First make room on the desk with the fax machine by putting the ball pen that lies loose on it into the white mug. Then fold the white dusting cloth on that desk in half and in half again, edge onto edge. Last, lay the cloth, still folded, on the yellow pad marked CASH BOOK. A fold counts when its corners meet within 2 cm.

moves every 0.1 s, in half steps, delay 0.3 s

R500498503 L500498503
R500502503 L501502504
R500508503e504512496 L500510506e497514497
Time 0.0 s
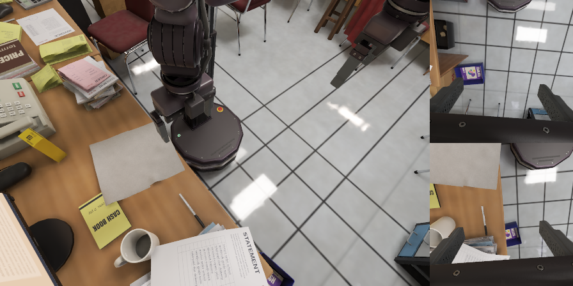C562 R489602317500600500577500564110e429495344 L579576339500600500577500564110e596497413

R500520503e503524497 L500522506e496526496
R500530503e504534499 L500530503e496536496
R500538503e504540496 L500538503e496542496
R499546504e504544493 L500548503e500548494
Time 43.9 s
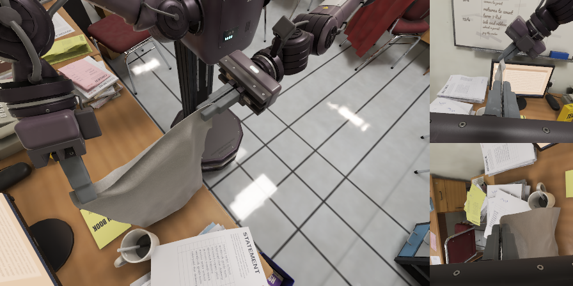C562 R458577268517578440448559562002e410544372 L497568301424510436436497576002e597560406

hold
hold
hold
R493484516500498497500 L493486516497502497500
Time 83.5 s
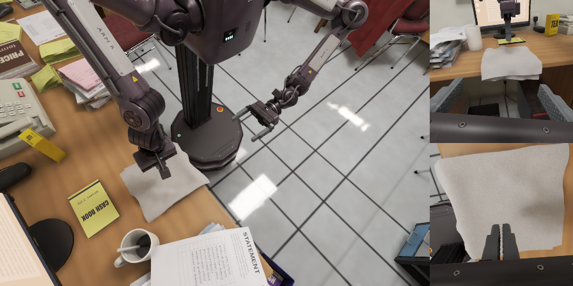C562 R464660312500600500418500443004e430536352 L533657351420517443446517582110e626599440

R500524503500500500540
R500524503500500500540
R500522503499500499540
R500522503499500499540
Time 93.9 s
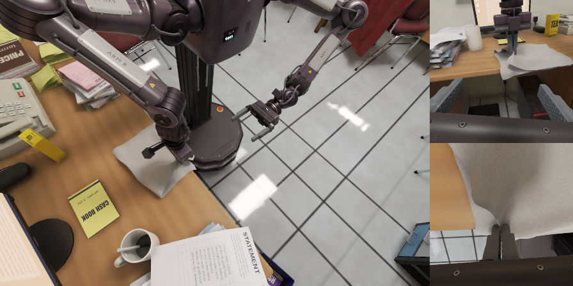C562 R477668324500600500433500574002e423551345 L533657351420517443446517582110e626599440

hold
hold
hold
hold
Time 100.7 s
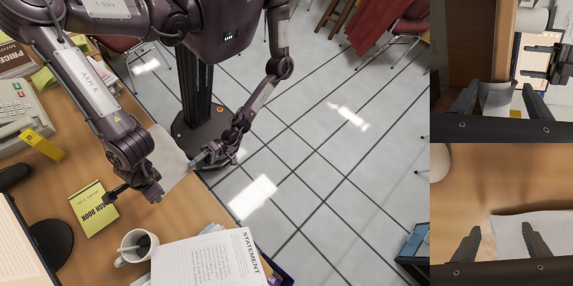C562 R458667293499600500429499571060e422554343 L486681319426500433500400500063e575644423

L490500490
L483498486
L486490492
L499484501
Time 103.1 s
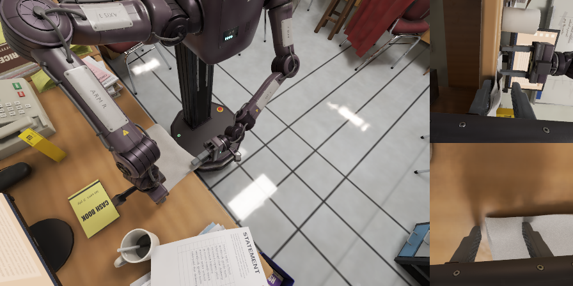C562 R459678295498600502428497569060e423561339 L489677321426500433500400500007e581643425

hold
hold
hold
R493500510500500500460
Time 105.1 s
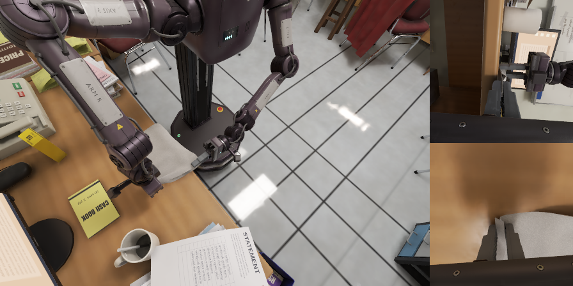C562 R454679300498600502428497569015e422557342 L489677321426500433500400500002e580643425

hold
hold
R501484501496500499500 L503484500493500493500
R503466500491502497500 L504472496487502487500
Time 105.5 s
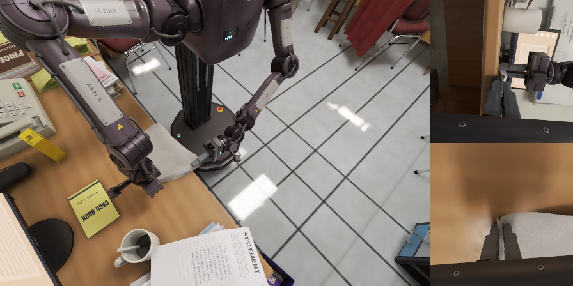C562 R454679300498600502428497569007e422557342 L489677321426500433500400500002e580643425

R507460496491502497500 L507462493483502483500
R507464493492502500500 L508460491480502480500
R510468487493504501500 L510458484479504479500e522466472
R514468483493504501500 L514458480479504479500e521462467
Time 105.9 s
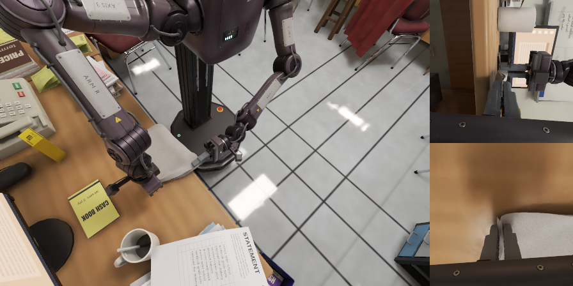C562 R455673300499600497429501570007e422552345 L489672320425501434492401508002e584640423

R517470477493506501500 L517458474477506478500
R520470474492506503500 L520460472477506478500
R521472473492506503500 L521464470479506482500
R521474473492506500500 L521468470481506485500
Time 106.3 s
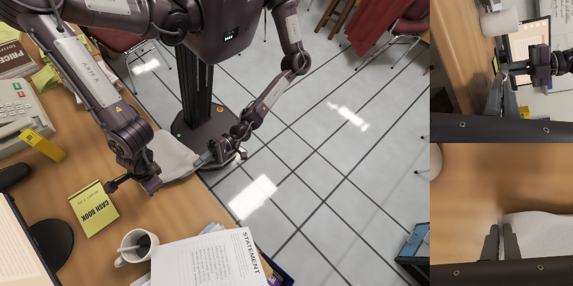C562 R458667295498600492431505572007e422550346 L492664315423503436476406525002e589632417

R520480474493506499500 L524472470486504486500
R520482474494504500500 L522474472489504489500
R518484479494504500500 L521480476490504493500
R515488484 L517486480491502494500
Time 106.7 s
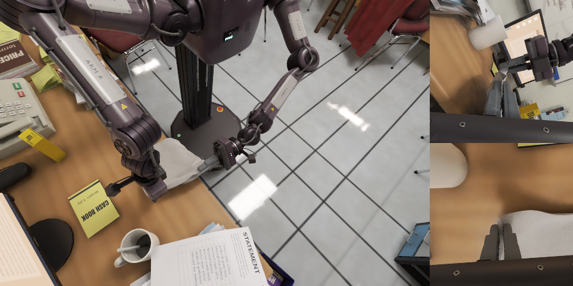C562 R462662289496599486434508575007e423550345 L497657308421504439466414539002e590625411

R510492493497502500500 L508490491
hold
hold
hold
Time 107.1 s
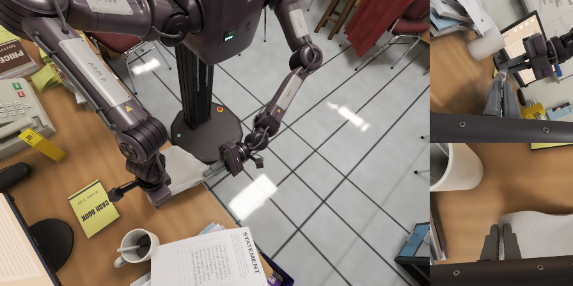C562 R466659284496599483436510576007e425551343 L500654303420504440463418544002e590622409

hold
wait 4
R500498500
R500498494500496500500 L500498500500496500500
R503498489500490500500 L499498496500492500500
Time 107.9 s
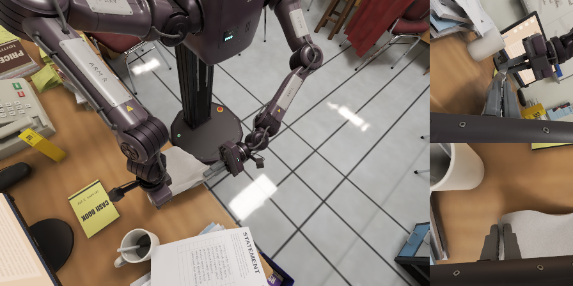C562 R466659284496598483436510576007e425551343 L500654303420504440463418544002e590622409

R505496480500488500500 L496498496500488500500
R505496477499486501500 L494498494500486500500
R507498476497484500500 L496498493499484499500
R507498476499486499500 L496498493499484499500
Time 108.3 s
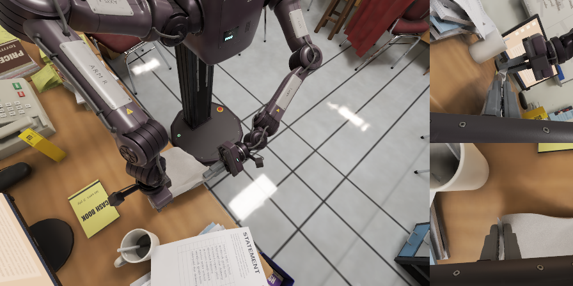C562 R466659281497599483431510571007e426552341 L500654302424504435460418541002e589623409

R505498480500488500500 L496498496500488500500
R506498486500490500500 L497498497499490501500
R503496494
L499496501500498500500
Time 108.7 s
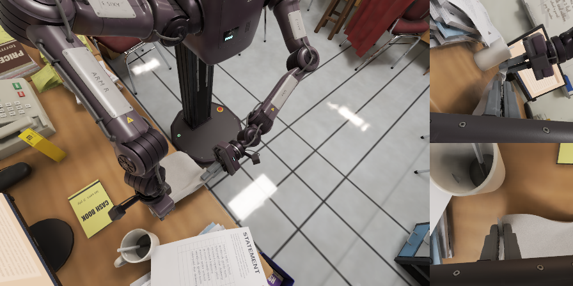C562 R468659276498598483424510564007e429552339 L499654300431504428456418537002e588625410

L500496503
R500498503
hold
hold
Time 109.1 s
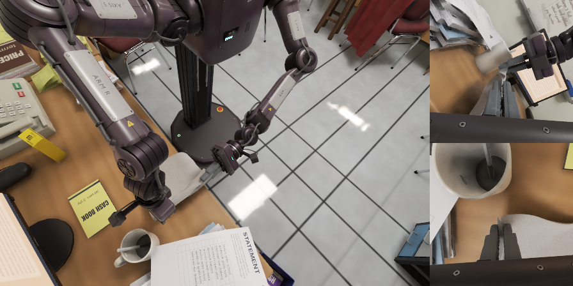C562 R468659275499598483423510563007e429552339 L499654299433504426455418536002e587626410

hold
R486492517499508496500e487496513 L492486509487510485500
R475486529497518494500e468496527 L483476514471520469500
R471484533496522493500e462498533 L479474519464522462500
R471490536497522492500 L479478521459522459500
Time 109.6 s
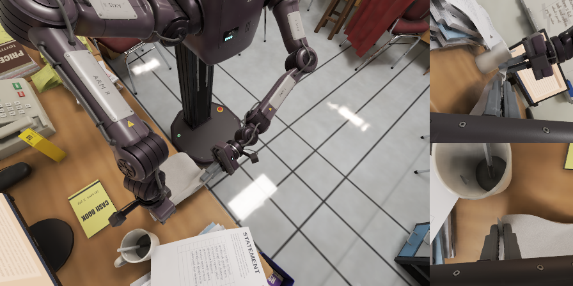C562 R467659276500598483425511565007e428552340 L498653300431504428453422540002e588624409

R475494537496522490500 L480482526449524455500
R478496537494522489500 L479486530443524452500
R478498537494518489500 L478488534437520452500
R478496534493516490500 L475492537435518455500
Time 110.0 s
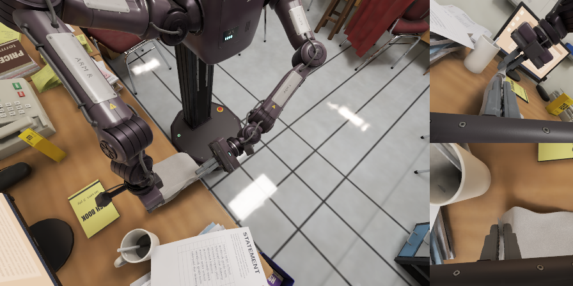C562 R460657284504598479439519577007e420550349 L493648305420506440442464573002e590614404

R482498527494510492500 L479500536440512461500
R486502520496504493500 L482506533447506468500
R489508517496502493500 L480514531453506474500
R487512518494500494500 L480520531456506476500e492522503
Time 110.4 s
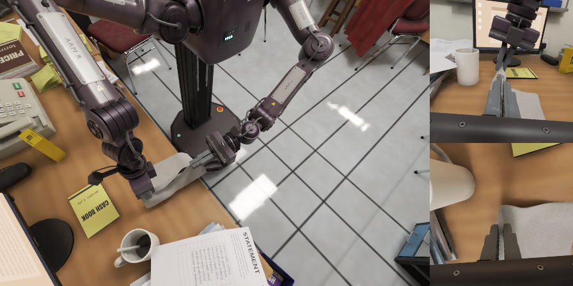C562 R456657290509596474449527582007e416546358 L488647312416507446448520583002e590606401

R487516521494500494500 L483524531460504478500e497530509
R487518521496500496500 L485528530463504481500e490524504
R487518521496500496500 L486528528467504482500e489522503
R487520518496500496500 L486528526472504486500e490528507
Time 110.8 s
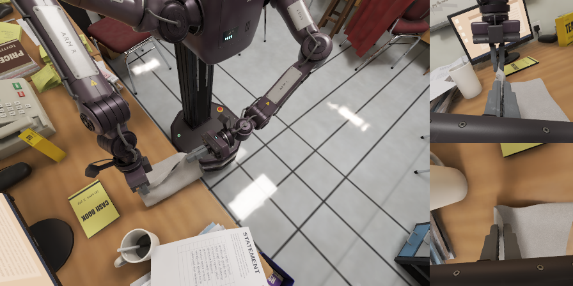C562 R454660293513595470451532581007e414544363 L484652318415505447457550575002e589608401

R487520518496500496500 L486528526474504486500e487524504
R489518520496500496500 L486528526474502486500
R489518520496498496500 L487528524476502487500
R489520520496498496500 L489528523479502490500
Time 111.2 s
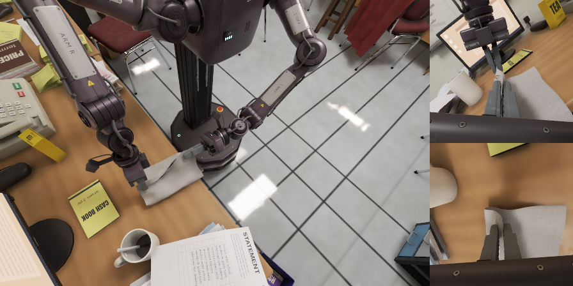C562 R451665298516593467452536580007e413544365 L480659323414504449467573560002e586613402

R489522517 L490526521482502490500
R489522517497500497500 L492528520483502492500
R490522516497500497500 L492528517486502494500
R493522516497500497500 L492526517489500494500
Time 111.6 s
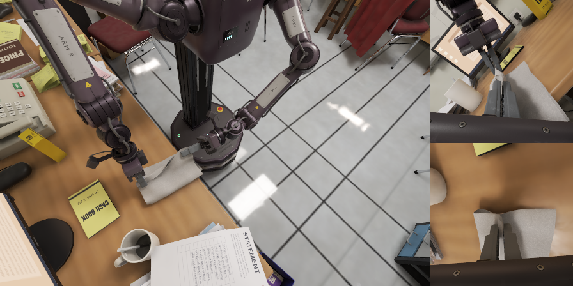C562 R449669301519592466452539579007e412545365 L478665327414502450474583549002e583617402

R492522514497500497500 L494526517491500494500
R492520514 L494522514493500496500
L497516509
R499502504
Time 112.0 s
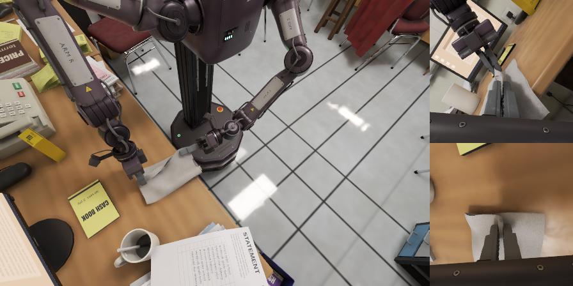C562 R447675304521591464453542578007e411547364 L476672331413502450478588541002e580621403

hold
hold
hold
hold
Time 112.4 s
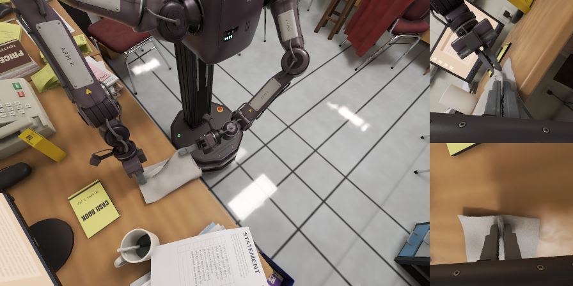C562 R446677305521591464453542578007e411548364 L476673331413502450478589540002e579622404

R497496506500500500519 L499498507499500499517
R496496510 L497498511
L499498510
R497498503499500499500
R499498501 L500498503
hold
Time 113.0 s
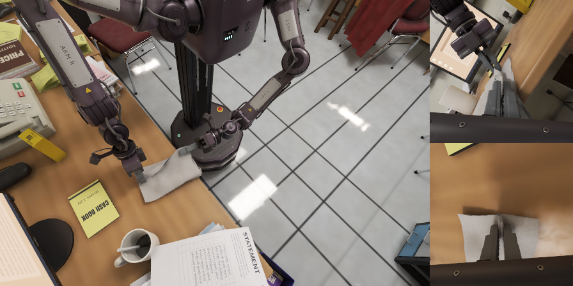C562 R446676306521591464453542578016e411547364 L475673333413502450479589540010e579622404

hold
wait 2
R497486509 L520500514
R494470514 L540498525
R496460516503500503500 L555496532501500501500
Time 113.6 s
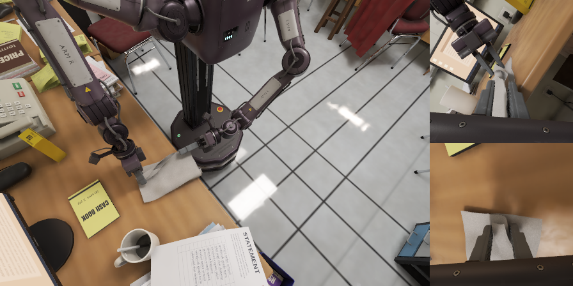C562 R446676306522590463453543577025e411547364 L475673333414502450479589540019e579622404

R500460517507500504500 L561494535504500504500
R506464511511498506500 L575484529520496511500
R513466504516498510500 L586474523538494518500
R521470501520498514500 L595468520548492522500e580454536
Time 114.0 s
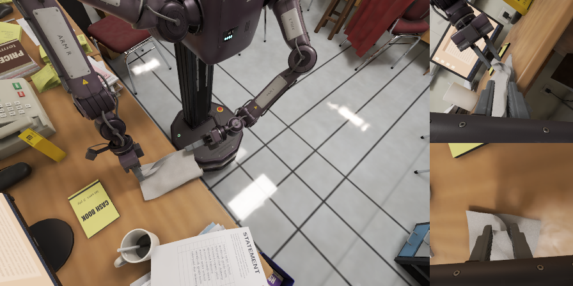C562 R445670309520591465453540578026e414541370 L485673338414502450478589541019e590619407

R527476501524498515500 L599466519554490525500e578452546
R527478498524498515500 L601464517555488526500e581466571
R527478498524498515500 L595464518555490526500e576480588
R525478500524498515500 L584470518547492524500e557480576
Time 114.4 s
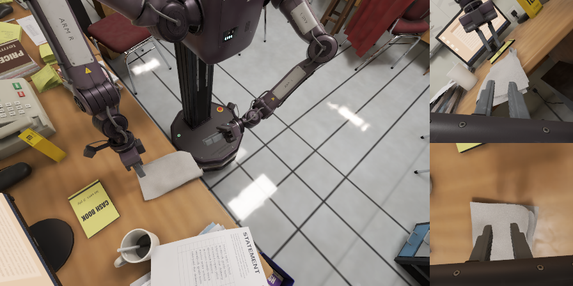C562 R448663309513597478449526582026e417538367 L504667343416506446464569563019e608609416

R524482498520498514500 L568476514536492518500
R516490498511498508500 L535486507521496510500
L509494503
hold
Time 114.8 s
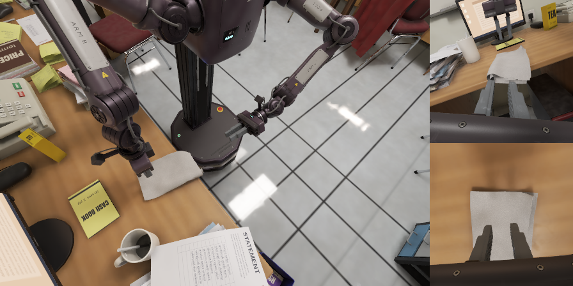C562 R455658308501600498446502584026e422539358 L526660346419513443448529580019e621604432

R499498504500500500500 L500498503
R500498506500496500540
R502504513500470500540
R502512521500442500540
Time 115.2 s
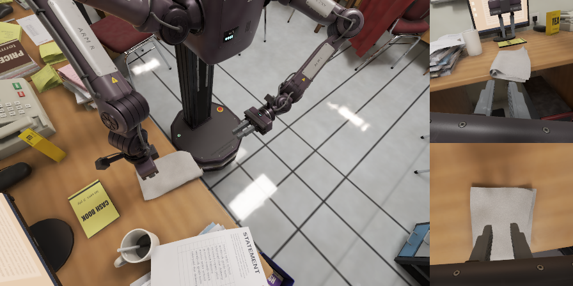C562 R455658308500600500445500584026e423539356 L527659346419514443448526581019e622603433

R502514524500430500540
R502514527500428500540
R502516527500428500540
R502516527500428500540e518488493
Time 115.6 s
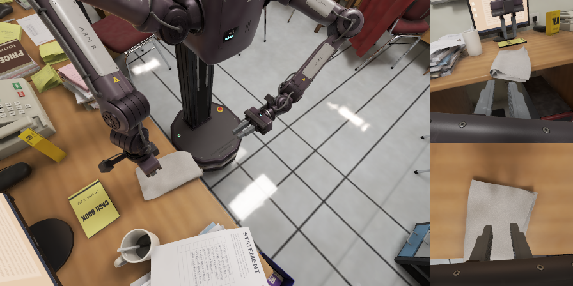C562 R456660312500600500419500558032e424538356 L527659346419514443448526581019e622603433

R502514527500428500540e520488491
R502514527500428500534e517492491
R502518527500430500500e514496489
R502522527500432500500
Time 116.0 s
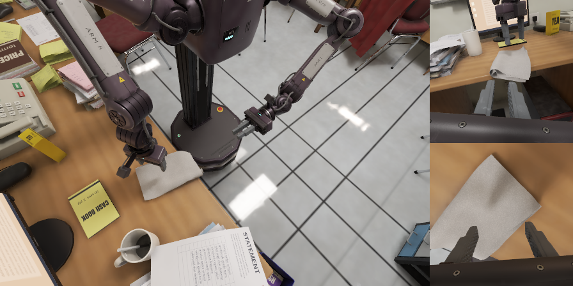C562 R456664316499600500401499514083e428535355 L527659346419514443448526581019e622603433

R500526520499448499500
R499530516500468500500
R497530511500484500500
R499528504
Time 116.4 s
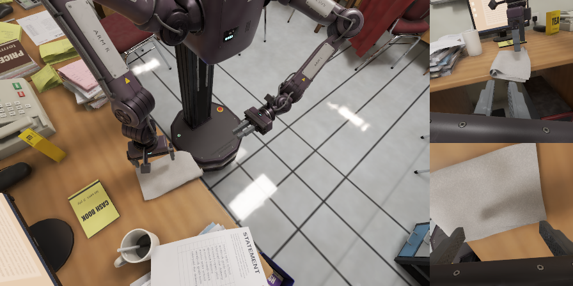C562 R456669322499600500407499462110e430535352 L527659346419514443448526581019e622603433

R499528504
R499526504
R499514504
hold
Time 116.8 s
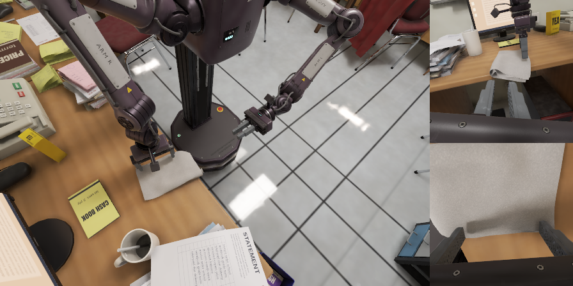C562 R456676323500600500412500453110e429540348 L527659346419514443448526581019e622603433

hold
hold
hold
R497502500500510500500
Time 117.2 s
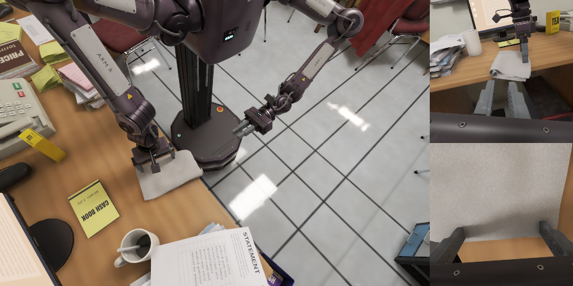C562 R456678323500600500412500453110e429542347 L527659346419514443448526581019e622603433

R496502499500518500500
R493500499500526500500
R491500497500530500500
R490502496500536500500
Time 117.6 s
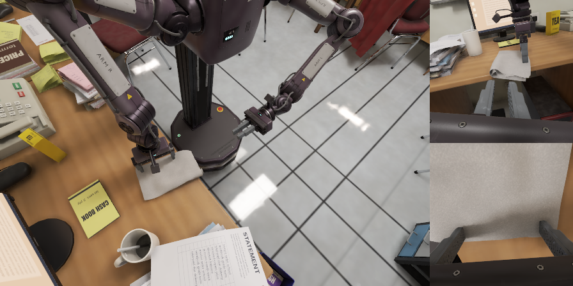C562 R456678323500600500409500458110e428542347 L527659346419514443448526581019e622603433

R489500497500540500500
R489500500501542501500
R490502502501544501500
R490500502500546500500
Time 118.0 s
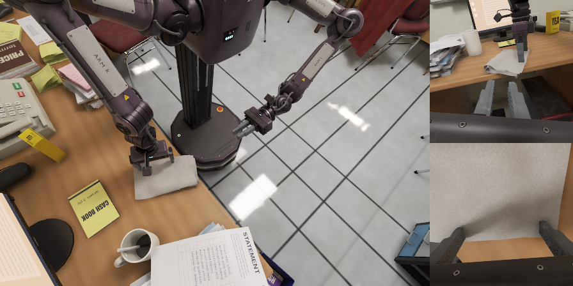C562 R454678322500600500402500479110e426543348 L527659346419514443448526581019e622603433

R490500502499548501500
R490502504499548501500e494504500
R489500506500548500500
R490500507500548500500
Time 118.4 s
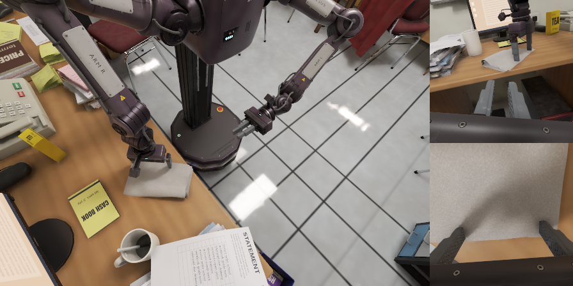C562 R452678321500600500401500512110e424544349 L527659346419514443448526581019e622603433

R493502507500546500500
R493500510500544500500
R493500510500542500500
R493502510500538500500
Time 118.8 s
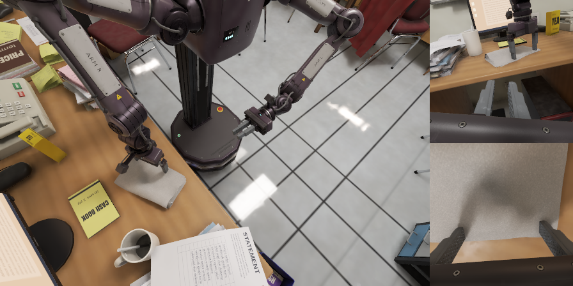C562 R450678322500600500411500546110e422544351 L527659346419514443448526581019e622603433

R494500511500532500500
R496500510500528500500
R497502509500522500500
R499500507500514500500
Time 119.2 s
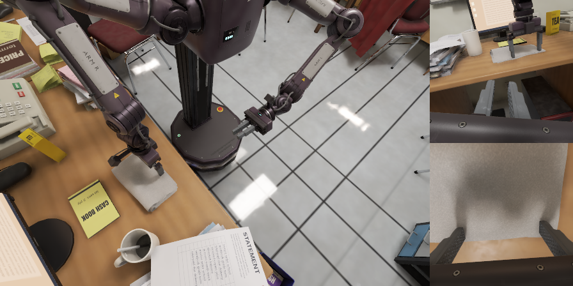C562 R449678323500600499428500570110e421544352 L527659346419514443448526581019e622603433

hold
hold
hold
R500480503500500500490
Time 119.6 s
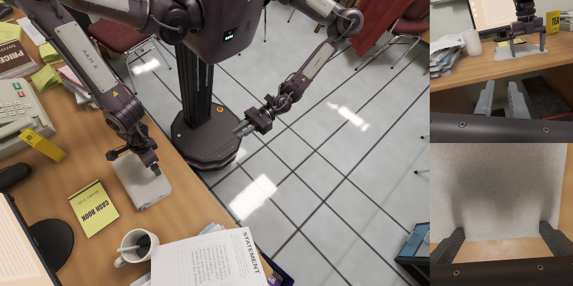C562 R449678324500600500438500579110e420544353 L527659346419514443448526581019e622603433

R499458501500498500490
R496448493500486500460
R491452486500470500460
R483464478500454500460
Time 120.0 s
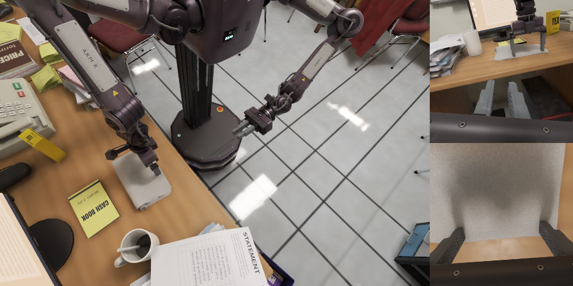C562 R448675324500600500438500578110e421541356 L527660346419514443448526581019e622603433

R479478473500444500460
R480490472500438500470
R480496472500436500500e522494483
R480498475500436500500
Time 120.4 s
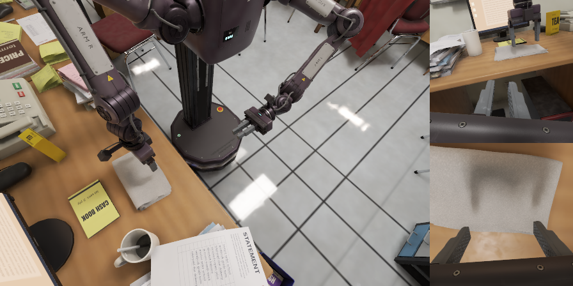C562 R446666320500600499419500559078e424535359 L527659346419514443447526581019e622603433

R483496475500436500500
R481496473500438500500
R479498473500438500500
R479498473500436500500
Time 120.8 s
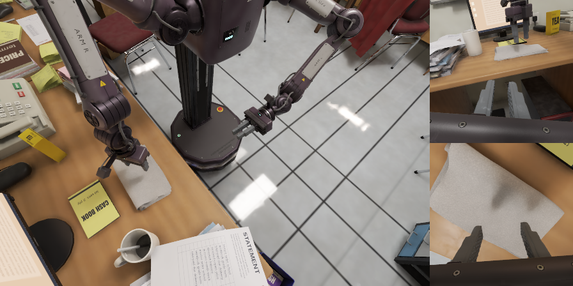C562 R441666314500600500401500514055e429533356 L527659346419514443448526581019e622603433

R481496473500436500500
R480496475500436500500
R483498478500440500500
R490498487500464500500
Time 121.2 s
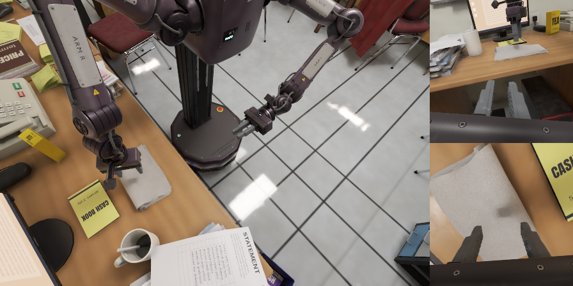C562 R437666307500600500406500465055e433533352 L527659346419514443448526581019e622603433

hold
hold
R500498503497500500500
hold
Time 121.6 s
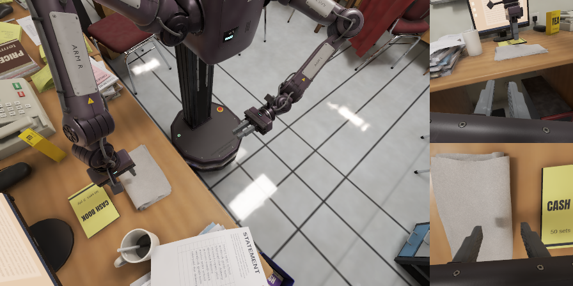C562 R434665303500600501424500435055e435534350 L527659346419514443448526581019e622603433

R500498503500500500500
hold
hold
R497518500e501514482
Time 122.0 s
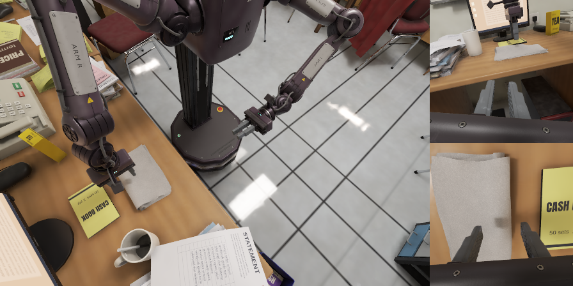C562 R434665303500600500424500435055e435533350 L527659346419514443448526581019e622603433

R493536499
R493544496
R494544497
R496536499
R499524501
